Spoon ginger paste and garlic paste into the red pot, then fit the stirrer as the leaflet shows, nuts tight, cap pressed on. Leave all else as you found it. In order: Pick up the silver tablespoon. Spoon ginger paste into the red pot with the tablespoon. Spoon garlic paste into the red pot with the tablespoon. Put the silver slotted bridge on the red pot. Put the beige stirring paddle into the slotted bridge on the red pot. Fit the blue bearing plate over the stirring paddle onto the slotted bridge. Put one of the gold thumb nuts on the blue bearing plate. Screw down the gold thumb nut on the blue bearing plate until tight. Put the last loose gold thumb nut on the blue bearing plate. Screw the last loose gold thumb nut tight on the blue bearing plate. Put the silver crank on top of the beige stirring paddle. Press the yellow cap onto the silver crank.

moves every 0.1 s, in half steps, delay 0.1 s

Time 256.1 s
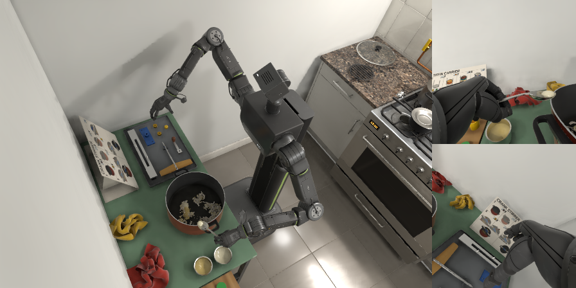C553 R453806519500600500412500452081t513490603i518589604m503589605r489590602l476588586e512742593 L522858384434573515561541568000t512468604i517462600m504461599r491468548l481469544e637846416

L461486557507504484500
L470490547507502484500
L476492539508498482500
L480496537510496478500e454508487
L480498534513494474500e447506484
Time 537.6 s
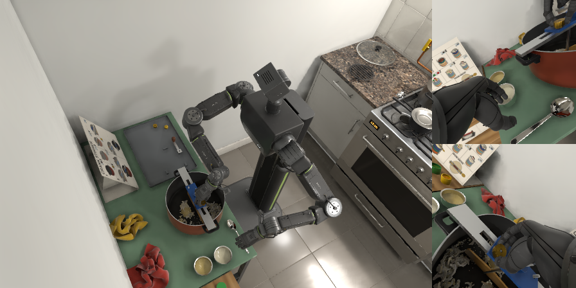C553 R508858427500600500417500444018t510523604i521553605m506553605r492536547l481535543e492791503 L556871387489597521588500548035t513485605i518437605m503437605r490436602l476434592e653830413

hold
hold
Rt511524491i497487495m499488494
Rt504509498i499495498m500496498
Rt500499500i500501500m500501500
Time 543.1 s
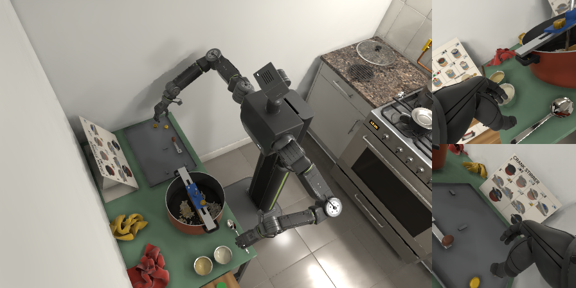C553 R442866567501600500423500436045t512510604i520567605m506568605r492534555l482533550e519792616 L556871387489597521588500548035t513485605i518437605m503437605r490436602l476434592e653830413

R458520588501498502500
R470512561
R487504533
hold
hold
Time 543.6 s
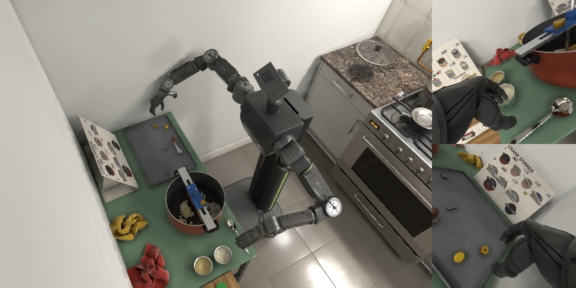C553 R435869582500600500424500436045t512510604i520567605m506568605r492534555l482533550e515792614 L556871387489597521588500548035t513485605i518437605m503437605r490436602l476434592e653830413

hold
hold
hold
hold
R502498496
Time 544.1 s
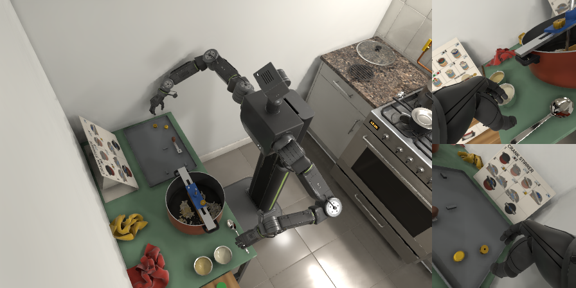C553 R435869583500600500424500436045t512510604i520567605m506568605r492534555l482533550e516792614 L556871387489597521588500548035t513485605i518437605m503437605r490436602l476434592e653830413

hold
hold
hold
hold
hold
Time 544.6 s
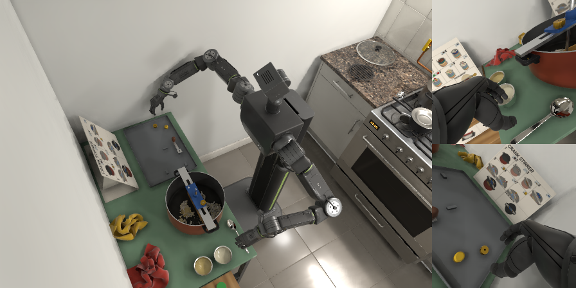C553 R435869582500600500424500435045t512510604i520567605m506568605r492534555l482533550e515792614 L556871387489597521588500548035t513485605i518437605m503437605r490436602l476434592e653830413

hold
hold
Ri499502501m500499499
Rt500495501i498507501m499488494
Rt501487501i496515501m498478483
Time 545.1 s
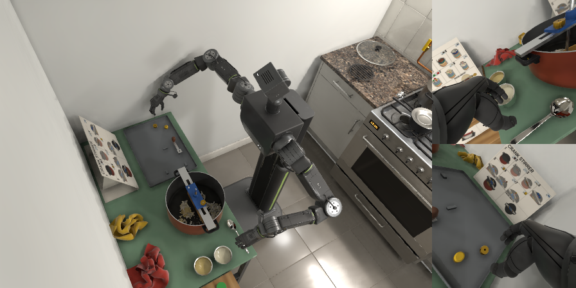C553 R435869582500600500424500436045t512510604i520569606m506567605r492534555l482533550e515792614 L556871387489597521588500548035t513485605i518437605m503437605r490436602l476434592e653830413

Rt500482500i495516499m499473468
Rt501484498i495514497m501480468
Rt500491498m501491476
hold
Ri499503499m500500494
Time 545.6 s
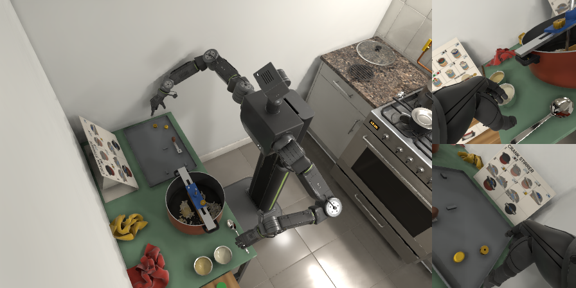C553 R435869582500600500424500436058t513491603i513586605m505537566r492534555l482533550e515792614 L556871387489597521588500548035t513485605i518437605m503437605r490436602l476434592e653830413

Rt500499500
hold
hold
hold
hold
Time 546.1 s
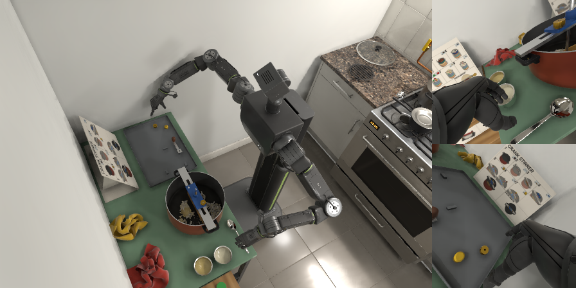C553 R435869582500600500424500436061t513489603i513589604m505537562r492534555l482533550e515792614 L556871387489597521588500548035t513485605i518437605m503437605r490436602l476434592e653830413

hold
hold
hold
hold
R502504499t500501500i500499500
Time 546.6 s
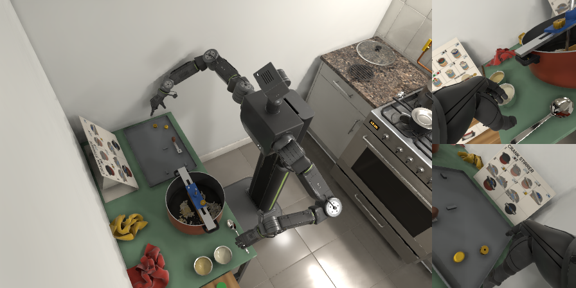C553 R435869582500600500424500436061t513489603i513589604m505537562r492534555l482533550e515792614 L556871387489597521588500548035t513485605i518437605m503437605r490436602l476434592e653830413

R493526492t500506501i500494501
R483552482500498500500t500511501i500489501
R474568475t500515501i500485501e440512456 Le502500499
R472574472t500513500i500486500
R479572475t500512500i500489500
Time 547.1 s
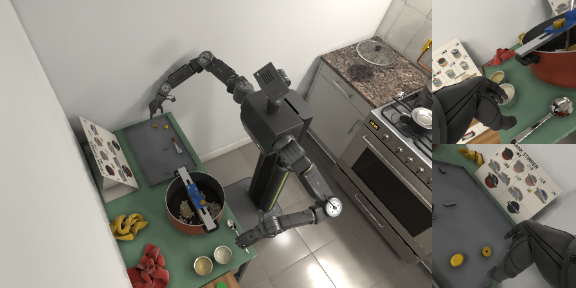C553 R432877579500600500424500435041t513502605i513575605m505537562r492534555l482533550e509791610 L556871387489597521588500548035t513485605i518437605m503437605r490436602l476434592e653830413

R486564480t500506500
R495558487t501516498i501484498m500500498r500500498l501500498
R499556491t500502500i500498500m500499500r499500500l501500500e485542478
R503554494t501513498i501488498m500500499r500500499l500500499e492546482
R502548496t499495501i499507501m500500501r500500501l500500501e497544486
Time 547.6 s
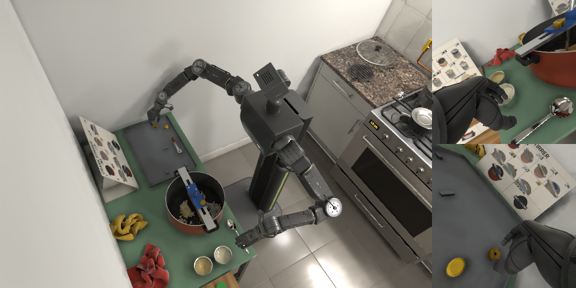C553 R429891576501600500424500435020t513516604i513561605m505536561r491534555l482533549e501799602 L556871387489597521588500548035t513485605i518437605m503437605r490436602l476434592e653830412

R504532500
Ri499508501
R503504501t500497500
hold
hold
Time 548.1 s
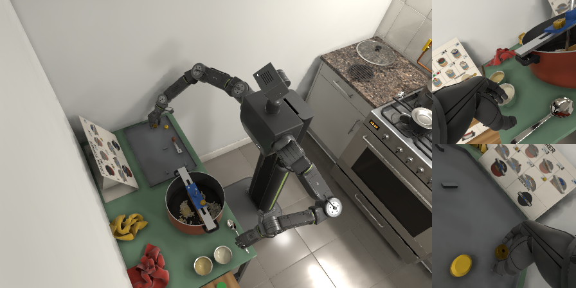C553 R430897575500600500424500435026t512513605i512566605m505537562r492534555l482533550e501804600 L556871387489597521588500548035t513485605i518437605m503437605r490436602l476434592e653830412

hold
hold
hold
R500496500
hold
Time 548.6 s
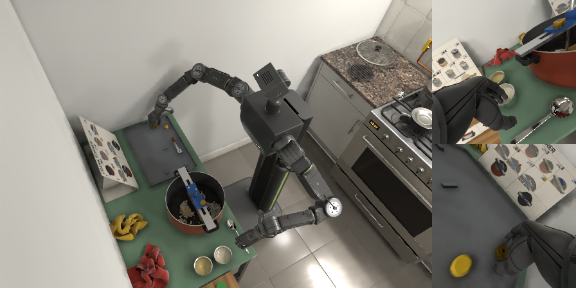C553 R429897575500600500424500435026t513512604i512566605m505537562r492534555l482533550e501804600 L556871387489597521588500548035t513485605i518437605m503437605r490436602l476434592e653830412

hold
hold
hold
hold
hold
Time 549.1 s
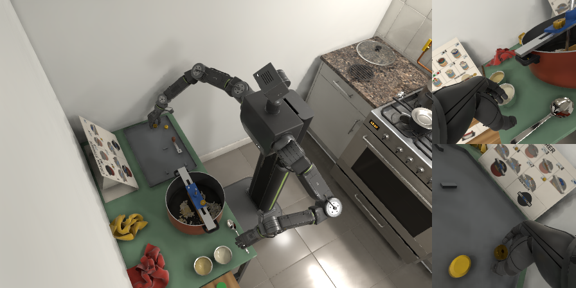C553 R429897575500600500424500435026t513512604i512566605m505537562r492534555l482533550e500804600 L556871387489597521588500548035t513485605i518437605m503437605r490436602l476434592e653830412

hold
hold
hold
hold
hold
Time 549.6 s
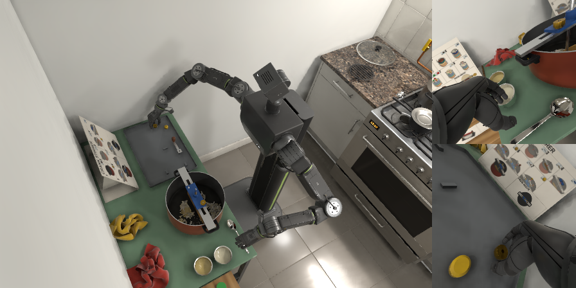C553 R429897575500600500424500435026t513512604i512566605m505537562r492534555l482533550e500804600 L556871387489597521588500548035t513485605i518437605m503437605r490436602l476434592e653830412

hold
hold
hold
hold
hold
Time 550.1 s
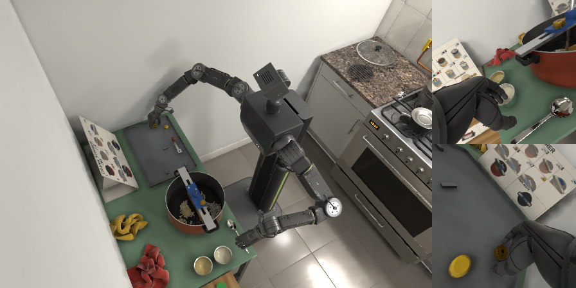C553 R429897575500600500424500435026t513512604i512566605m505537562r492534555l482533550e500804600 L556871387489597521588500548035t513485605i518437605m503437605r490436602l476434592e653830412

hold
hold
hold
R502500503
R501500506
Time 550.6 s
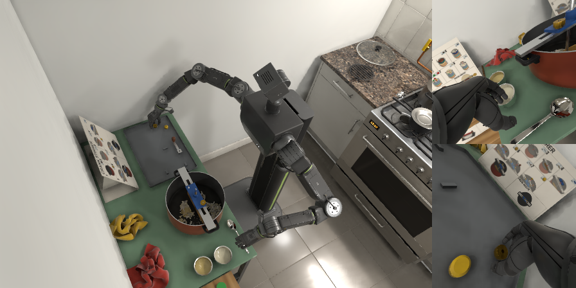C553 R429897575500600500424500435026t513512604i512566605m505537562r492534555l482533550e500804600 L556871387489597521588500548035t513485605i518437605m503437605r490436602l476434592e653830412

hold
R502498503
hold
hold
hold
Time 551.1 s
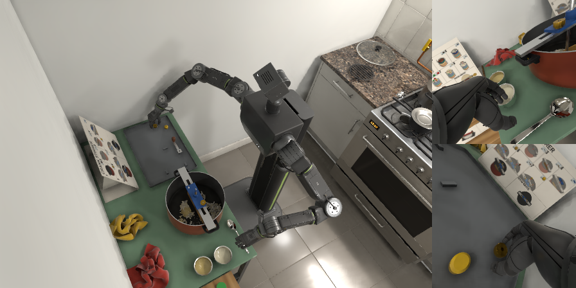C553 R429897576500600500424500435026t513512604i512566605m505537562r492534555l482533550e501805600 L556871387489597521588500548035t513485605i518437605m503437605r490436602l476434592e653830412

hold
hold
hold
Rt500505500i500496500
Rt500506500i500495500
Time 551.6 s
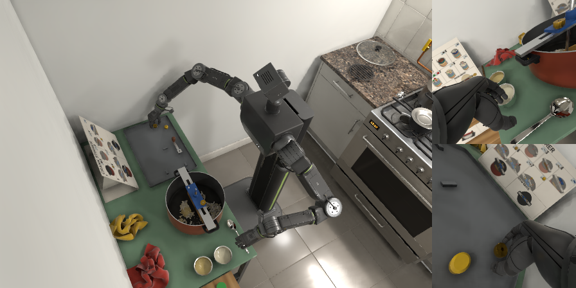C553 R429897576500600500424500435026t513512604i512566605m505537562r492534555l482533550e501805600 L556871387489597521588500548035t513485605i518437605m503437605r490436602l476434592e653830412

Ri500495500
Rt500505500i500495500
Rt500504500i500495500
Rt500504500i500495500
Rt500504500i500499500
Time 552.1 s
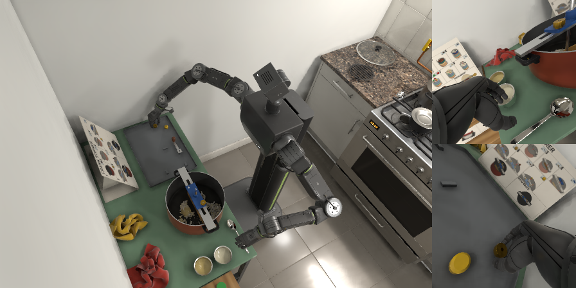C553 R429897576500600500424500435015t513520605i513559605m505537562r492534555l482533550e501805600 L556871387489597521588500548035t513485605i518437605m503437605r490436602l476434592e653830412

Rt500504500i500501500
Rt500501500i500498500
Rt500505499i500492499r500500499l500500499
Rt500509497i501488497m500500497r500500497l500500498
Rt501512496i502487496
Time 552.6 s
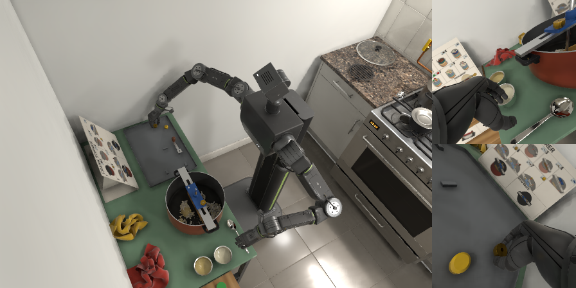C553 R429897576500600500424500435012t513522605i512558606m505537562r492534555l482533550e501805600 L556871387489597521588500548035t513485605i518437605m503437605r490436602l476434592e653830412

Ri502488497l501500498
Rt501513497i502488497m500500497r500500498l501501498
Rr500500498
Rm500500497r500500498l500500498
hold
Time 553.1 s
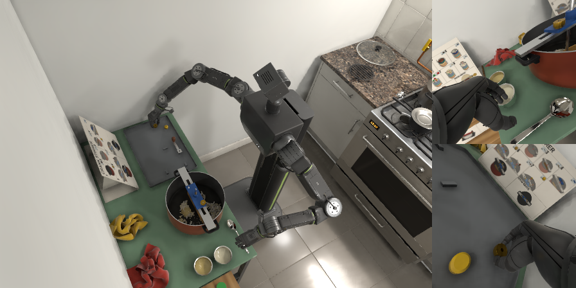C553 R429897576500600500424500435011t513523604i513557605m505537557r492534551l483534547e501805600 L556871387489597521588500548035t513485605i518437605m503437605r490436602l476434592e653830412

Rm500500498r500500498l500500498
R500492500
R500484500m500500498r500501498l500501498
R501464497
R506442494
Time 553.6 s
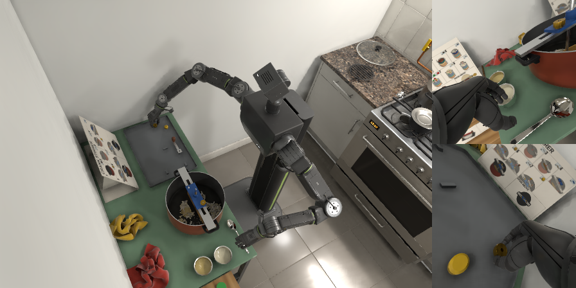C553 R429895576500600500424500435011t513523604i513557605m505537554r492534549l482534544e501804600 L556871387489597521588500548035t513485605i518437605m503437605r490436602l476434592e653830412

R514428480498498501500m500501499r500501499l500501499
R528422465498496501500
R544428440500494500500
R557436419500494500500
R565444400500492500500
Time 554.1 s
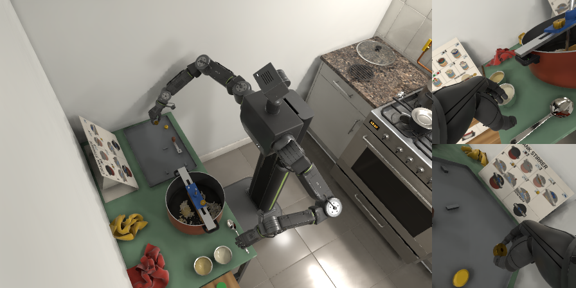C553 R434881569500600500426500433011t513523604i513557605m505538553r492535547l482535543e505795607 L556871387489597521588500548035t513485605i518437605m503437605r490436602l476434592e653830412

R568448390498492501500
R571450390498492501500
R573450394499492498500
R575448397499492498500
R577448398499492498500
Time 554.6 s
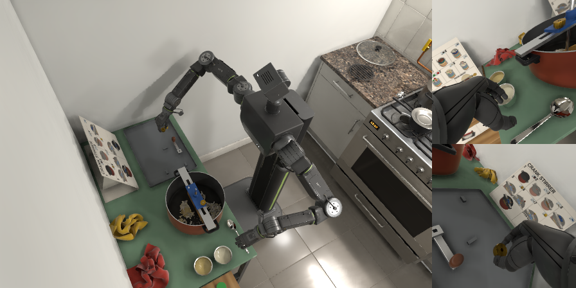C553 R447871547500600500429500429011t513523604i513557605m505538553r492535547l482535543e510792610 L556871387489597521588500548035t513485605i518437605m503437605r490436602l476434592e653830412

R576448396500492500500
R576446392498492501500
R572446392498492501500
R570446393499492498500
R569446396499492498500
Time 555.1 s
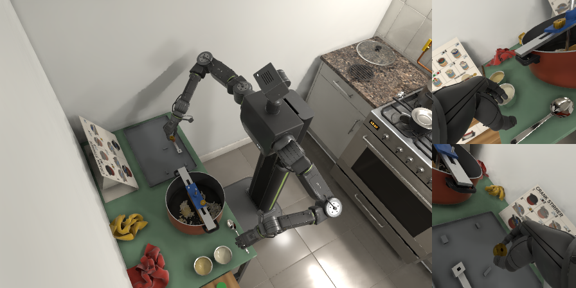C553 R462860524499600500433500425011t513523604i513557605m505538553r492535547l482535543e507792608 L556871387489597521588500548035t513485605i518437605m503437605r490436602l476434592e653830412

R569444396499492498500
R571446395500490500500
R574450391500490500500
R567460388500488500500
R558472384497486499500e432500394
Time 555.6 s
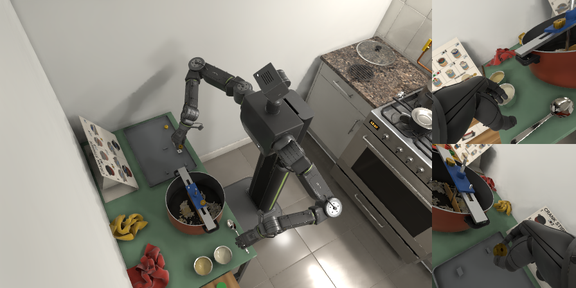C553 R477849501500600501438500421011t513523604i513557605m505538553r492535547l482535543e495793596 L556871387489597521588500548035t513485605i518437605m503437605r490436602l476434592e653830412

R547486381497482499500
R541498375498478501500
R537504371500476500500
R534504370500476500500
R530506375498478501500
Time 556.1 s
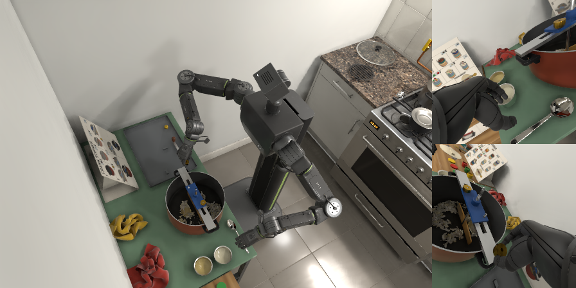C553 R485847475500600501450500413011t513523604i513557605m505538553r492535547l482535543e481794571 L556871387489597521588500548035t513485605i518437605m503437605r490436602l476434592e653830412

R525508382498480501500e486508383
R516508408498484501500e494504409
R509506439
R504504470497494499500
hold
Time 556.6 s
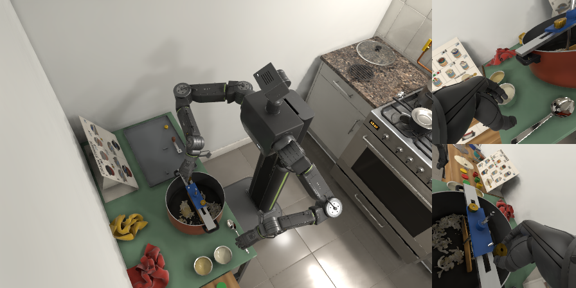C553 R489849454500600501461501408011t513523604i513557605m505538553r492535547l482535543e478796549 L556871387489597521588500548035t513485605i518437605m503437605r490436602l476434592e653830413

hold
R499498503498500501500t502512497r499501499
hold
hold
hold
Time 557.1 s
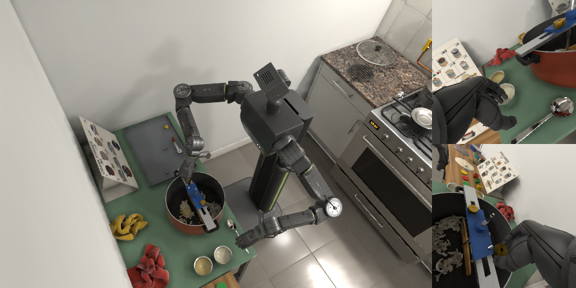C553 R489849453500600500462500408011t513523604i513557605m505538553r491536547l482535543e478796547 L556871387489597521588500548035t513485605i518437605m503437605r490436602l476434592e653830413

hold
R500500504
R500500507
hold
hold
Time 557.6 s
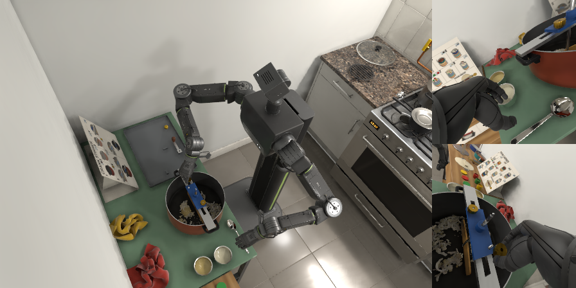C553 R489849453500600500462500408011t514523604i513557605m505538553r491536547l482535543e478796548 L556871387489597521588500548035t513485605i518437605m503437605r490436602l476434592e653830413

hold
hold
hold
hold
hold
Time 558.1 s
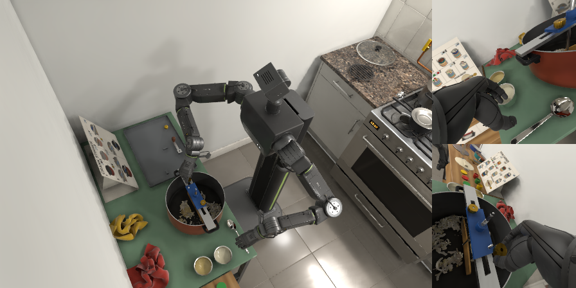C553 R489849453500600500462500408011t514523604i513557605m505538553r491536547l482535543e478796548 L556871387489597521588500548035t513485605i518437605m503437605r490436602l476434592e653830413

hold
hold
hold
hold
hold
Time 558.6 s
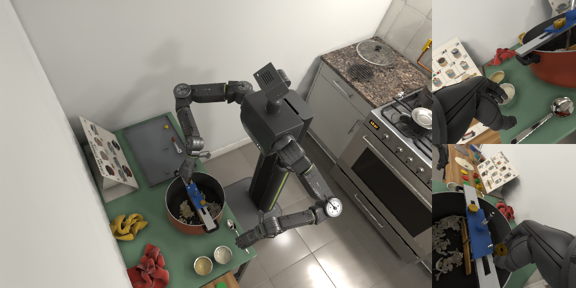C553 R489849453500600500462500408011t514523604i513557605m505538553r491536547l482535543e478796548 L556871387489597521588500548035t513485605i518437605m503437605r490436602l476434592e653830413

hold
hold
hold
R502500499
R502504492
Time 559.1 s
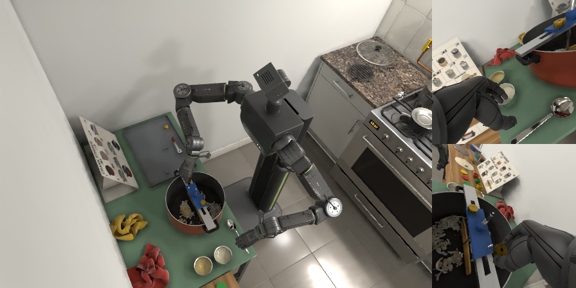C553 R489849453500600500462500408011t514523604i513557605m505538553r491536547l482535543e478796548 L556871387489597521588500548035t513485605i518437605m503437605r490436602l476434592e653830413

R503506482
R502508476
R501510478
R501512486
R501512495
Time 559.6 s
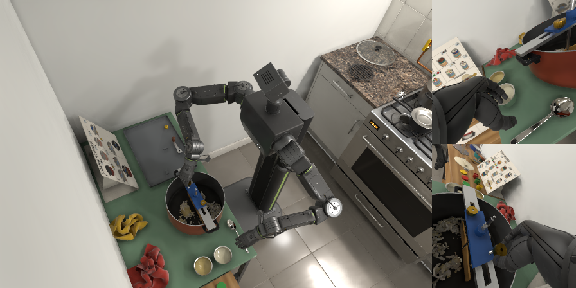C553 R489851449500600500462500408011t514523604i513557605m505538553r491536547l482535543e478798544 L556871387489597521588500548035t513485605i518437605m503437605r490436602l476434592e653830413

R503508501
Rt500512497
hold
hold
hold
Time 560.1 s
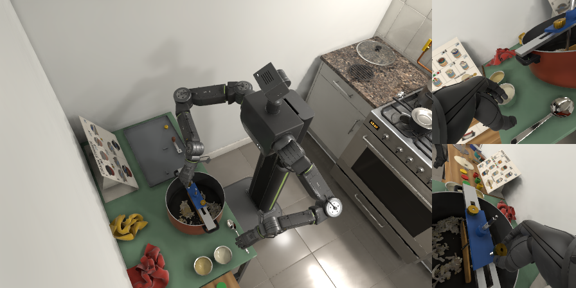C553 R489853448500600500462500408011t513523604i513557605m505538553r491536547l482535543e478799543 L556871387489597521588500548035t513485605i518437605m503437605r490436602l476434592e653830413

hold
hold
hold
hold
hold
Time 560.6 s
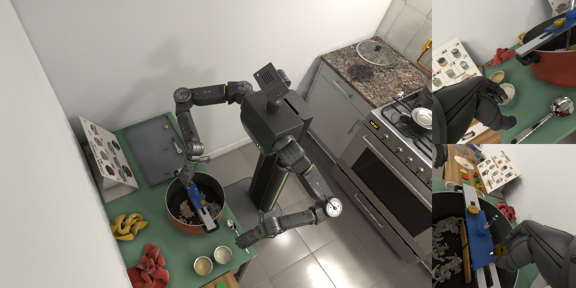C553 R489853448500600500462500408011t513523604i513557605m505538553r491536547l482535543e478799543 L556871387489597521588500548035t513485605i518437605m503437605r490436602l476434592e653830413

hold
hold
hold
hold
hold
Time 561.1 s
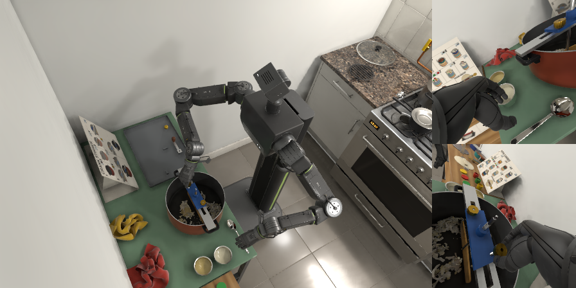C553 R489853448500600500462500408011t513523604i513557605m505538553r491536547l482535543e478799543 L556871387489597521588500548035t513485605i518437605m503437605r490436602l476434592e653830413

hold
hold
hold
hold
hold
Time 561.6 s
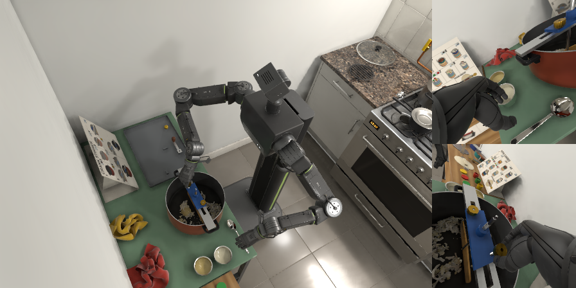C553 R489853448500600500462500408011t513523604i513557605m505538553r491536547l482535543e478799543 L556871387489597521588500548035t513485605i518437605m503437605r490436602l476434592e653830413

hold
hold
hold
hold
hold
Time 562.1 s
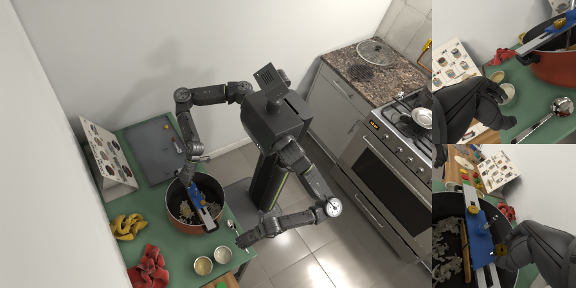C553 R489853448500600500462500408011t513523604i513557605m505538553r491536547l482535543e478799543 L556871387489597521588500548035t513485605i518437605m503437605r490436602l476434592e653830413

hold
hold
hold
hold
hold
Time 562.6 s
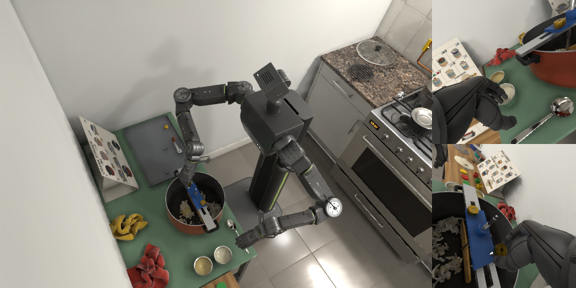C553 R489853448500600500462500408011t513523604i513557605m505538553r491536547l482535543e478799543 L556871387489597521588500548035t513485605i518437605m503437605r490436602l476434592e653830413

R499500503
R499502503
R498504501502500499500
R498506501
R498506501
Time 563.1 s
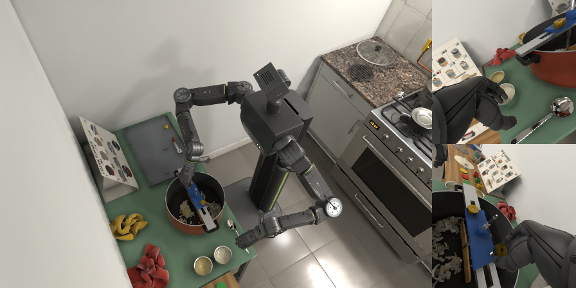C553 R489853448500600500462500408011t513523604i513557605m505538553r491536547l482535543e478799543 L556871387489597521588500548035t513485605i518437605m503437605r490436602l476434592e653830413

R499508503
R499508503
R500508504
R500510504
R501498502
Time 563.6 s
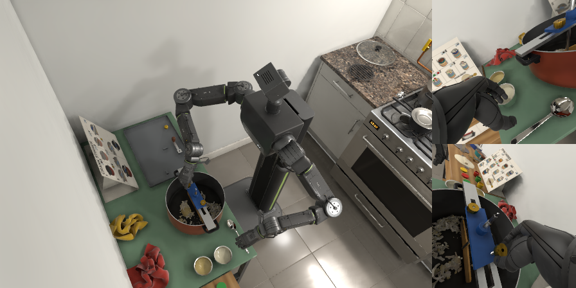C553 R488855448500600500462500408011t512523604i513557605m505538553r491536547l482535543e479800542 L556871387489597521588500548035t513485605i518437605m503437605r490436602l476434592e653830413

R501496502
hold
hold
hold
hold
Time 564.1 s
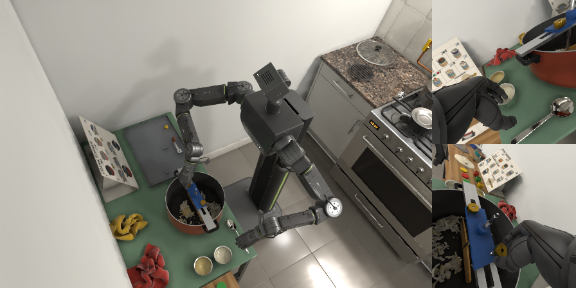C553 R488854448500600501462501408011t512523604i513557605m505538553r491536547l482535543e479800542 L556871387489597521588500548035t513485605i518437605m503437605r490436602l476434592e653830413

hold
hold
hold
hold
hold
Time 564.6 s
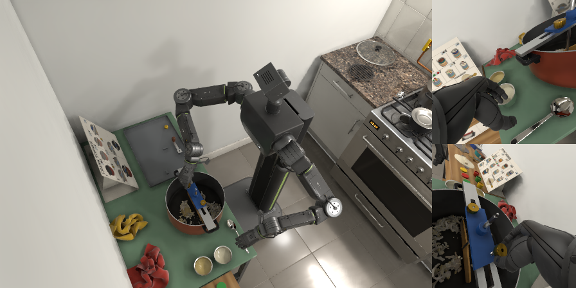C553 R488854448500600501462501408011t512523604i513557605m505538553r491536547l482535543e479800542 L556871387489597521588500548035t513485605i518437605m503437605r490436602l476434592e653830413

R501500502
hold
R504500502
hold
R503500505
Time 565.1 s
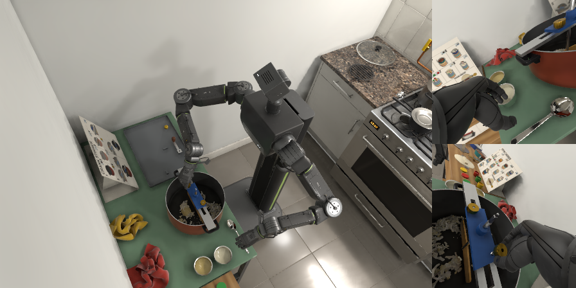C553 R488854448500600501462501408011t512523604i513557605m505538553r491536547l482535543e479800542 L556871387489597521588500548035t513485605i518437605m503437605r490436602l476434592e653830413

R501500506
hold
R499500505
R498498504
hold
